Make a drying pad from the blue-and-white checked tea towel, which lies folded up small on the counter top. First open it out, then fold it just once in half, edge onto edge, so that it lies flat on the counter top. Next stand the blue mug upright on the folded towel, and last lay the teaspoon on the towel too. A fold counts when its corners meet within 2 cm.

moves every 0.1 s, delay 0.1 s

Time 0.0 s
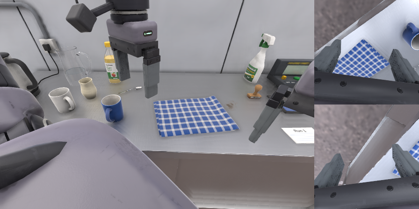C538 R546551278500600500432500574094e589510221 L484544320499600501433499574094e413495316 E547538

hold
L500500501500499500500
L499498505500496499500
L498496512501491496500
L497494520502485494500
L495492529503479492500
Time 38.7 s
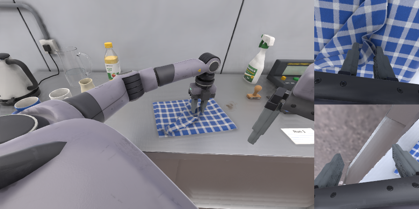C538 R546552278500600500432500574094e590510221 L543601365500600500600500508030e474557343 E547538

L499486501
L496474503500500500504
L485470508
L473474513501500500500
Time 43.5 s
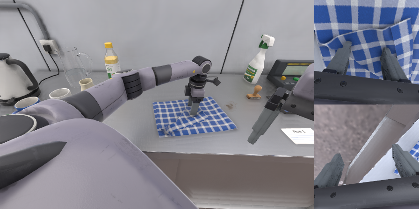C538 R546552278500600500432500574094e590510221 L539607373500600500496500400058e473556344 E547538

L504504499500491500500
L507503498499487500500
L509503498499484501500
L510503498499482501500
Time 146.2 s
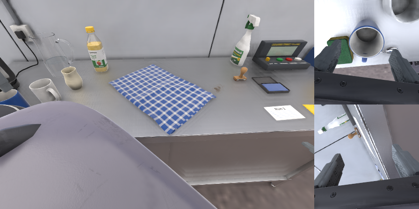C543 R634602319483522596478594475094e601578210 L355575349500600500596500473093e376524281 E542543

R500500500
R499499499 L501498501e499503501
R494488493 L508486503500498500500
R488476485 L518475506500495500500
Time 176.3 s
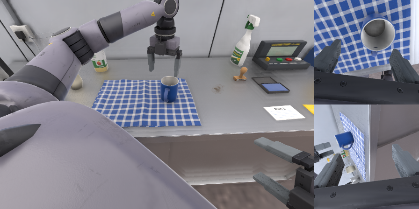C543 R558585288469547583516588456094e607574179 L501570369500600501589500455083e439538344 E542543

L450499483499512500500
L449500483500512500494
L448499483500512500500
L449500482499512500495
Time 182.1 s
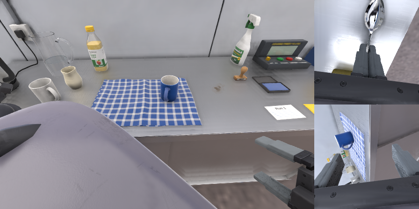C543 R558584288469547583516588456094e607573179 L360599331500600500506500400005e374541260 E542543

L528470509500490500500e500489504
L539483510500484500500e500493505
L547493510500481500500e499499508
L551496511500481499500
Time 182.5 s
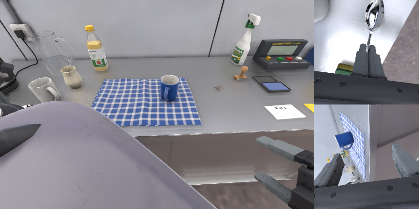C543 R558584288469547583516588456094e607573180 L371586334500600500519500402005e374535262 E542543

L551497511500481499500
L552498511500480499500
L552498512500480499500e499499524
L551499513500480499500e500500529
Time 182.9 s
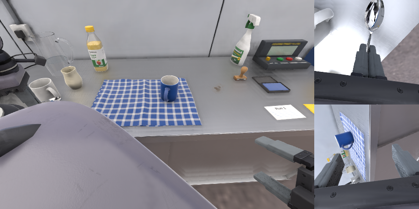C543 R558584288469547583516588456094e607573179 L392585338500600500546500411005e374535268 E542543

L549500515500480500500e502500535
L547502516500480500500
L545502518501481499500
L545503518501480499500
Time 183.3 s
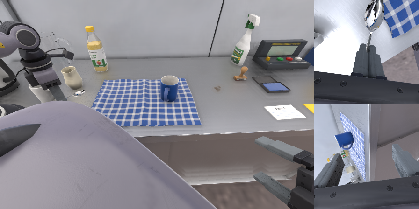C543 R558585288469547583516588456094e607573179 L413585344499600500569500428005e375535283 E542543

L545504519500480500500
L544504519500480500500
L545504519500480500500
L544503518500480499500
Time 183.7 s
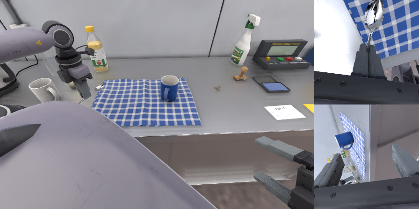C543 R558584288469547583516588456094e607573179 L432587351499600500586500450005e380535301 E542543

L543504518500481499500
L541506517501481500500
L535513514501484500500
L527519511500488500500
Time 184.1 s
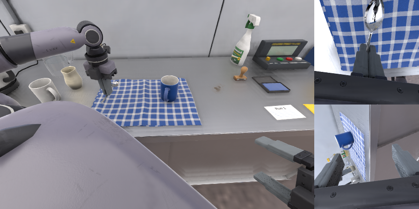C543 R558584288469547583516588456094e607573179 L450588358500600500597500476005e390538318 E542543

L514524506500494500500
L505525503
L500522500
L500517500
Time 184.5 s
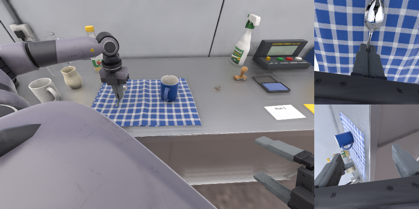C543 R558584288469547583516588456094e607573179 L457598361499600500599501487005e396541324 E542543

L500509500
hold
hold
L499502500
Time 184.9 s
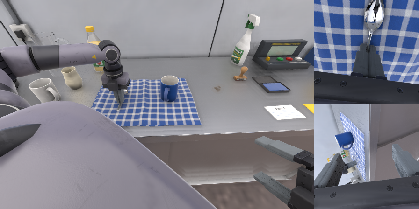C543 R558584288469547583516588456094e607573179 L457602361500600500599500486005e396541324 E542543

L499504500
L499505500
L500504500
hold
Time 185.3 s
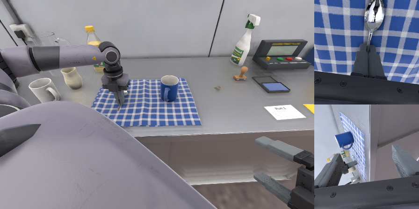C543 R558584288469547583516588456094e607573179 L457604361500600500599500486005e396541324 E542543

hold
hold
L500501500500499500525
hold
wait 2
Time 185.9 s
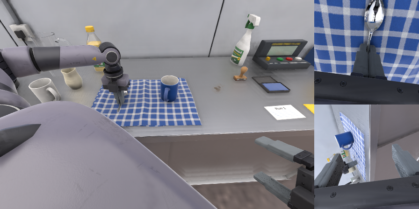C543 R558584288469547583516588456094e607573179 L457604361500600500599500487011e396541324 E542543

L500498500
L500487500
L500475500
L500463499
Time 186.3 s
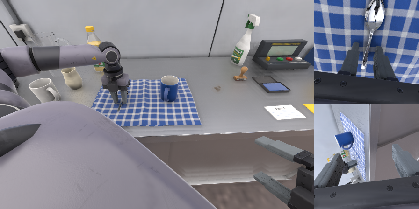C543 R558584288469547583516588456094e607573179 L457602361500600500599500487030e396541324 E542543

L499455497500500499505
L495452491
L491452485499500500516
L487455477
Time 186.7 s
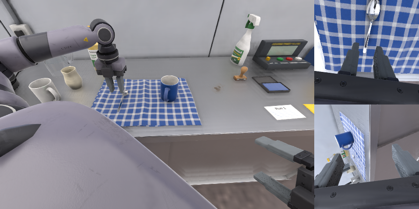C543 R558584288469547583516588456094e607573179 L456585360501600501599499487030e394540322 E542543

L485459472499501500508e489498488
L484464471e489500488
L485468474499500500506
L487474478e493495489
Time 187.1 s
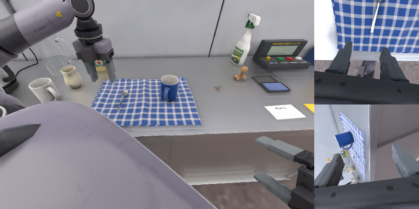C543 R558584288469547583516588456094e607573180 L450567349501600500599499487054e390538318 E542543

L490480483e494488489
L495489490
hold
L500500500
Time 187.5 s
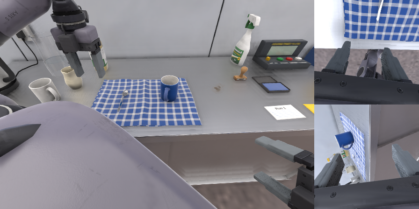C543 R558584288469547583516588456094e607573180 L445558342500600500599500487060e387535314 E542543

hold
hold
hold
hold
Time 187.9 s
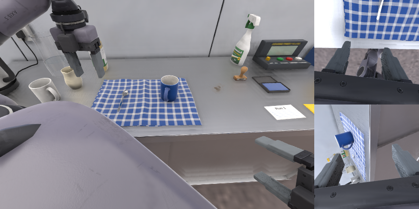C543 R558584288469547583516588456094e607573179 L445558342500600500599500487060e387535314 E542543

hold
hold
hold
hold
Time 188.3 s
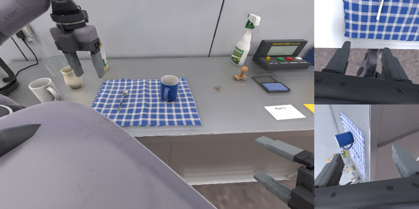C543 R558584288469547583516588456094e607573179 L445558342500600500599500487060e387535314 E542543

done
